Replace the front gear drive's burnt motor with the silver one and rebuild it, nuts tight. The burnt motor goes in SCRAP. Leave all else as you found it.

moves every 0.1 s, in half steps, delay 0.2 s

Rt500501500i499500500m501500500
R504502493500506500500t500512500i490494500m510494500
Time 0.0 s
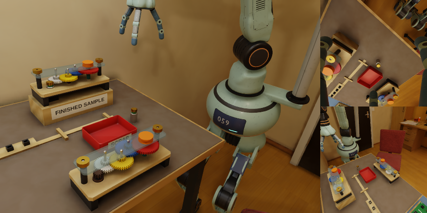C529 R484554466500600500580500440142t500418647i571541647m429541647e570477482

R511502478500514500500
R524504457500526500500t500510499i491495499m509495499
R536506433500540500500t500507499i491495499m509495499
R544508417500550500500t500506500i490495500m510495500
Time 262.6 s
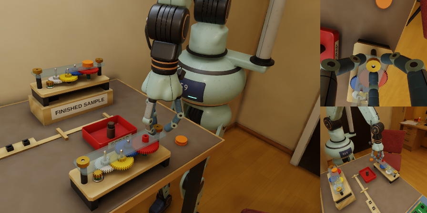C529 R505590384501600500556499417030t500477646i520511646m480512646e523460437

R500500500500386500500
R500500500498386499500
R500500500498384499500
R500500500500392500500
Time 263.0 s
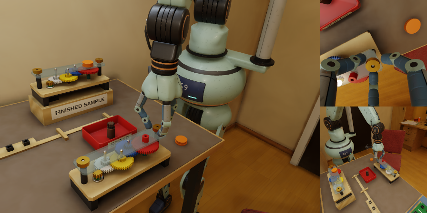C529 R505590384501600500599499489030t500477646i520511646m480512646e523461437

R500500500500432500500
hold
R500500500500496500500
hold
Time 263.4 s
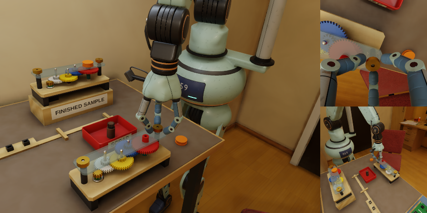C529 R505590384501600500582499557030t500477646i520511646m480512646e523461437

Rt500504500i496498500m504498500
hold
Rt500504500i496498500m504498500
R498500499500502500500t500499500i496498500m504498500
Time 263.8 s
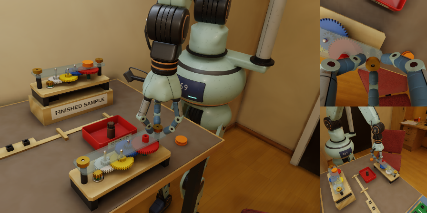C529 R505590384501600500581499559029t500478646i519511646m480511646e523461437

R498500499500506500500t500499500i500499500m504498500
R500500500500528500500t500502499i498499499m501499499
R500500500500556500500t500508498i491495496m508495496
R498500499500584500500t500513494i484491491m514491491
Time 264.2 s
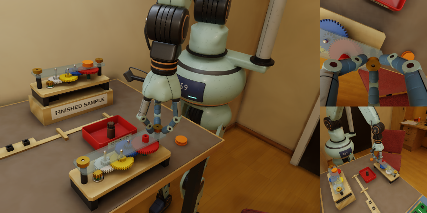C529 R505590384501600500582499557023t500479647i516510647m484510647e523461437

R498500499500604500500t500515493i481489489m518488489
R500500500502614501500t500512494i484490490m515488490
R500500500502616501500t500513494i482489490m516487490
R500500500502614501500
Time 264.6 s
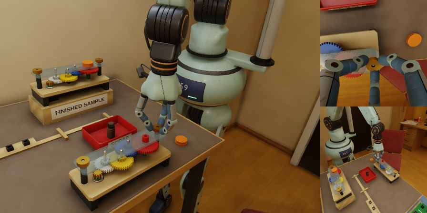C529 R505590384501600500600499503019t500482646i515509646m486511646e523461437

R500500500500614500500
R499500502500614500500
R499500502502618501500
R499500502502618501500
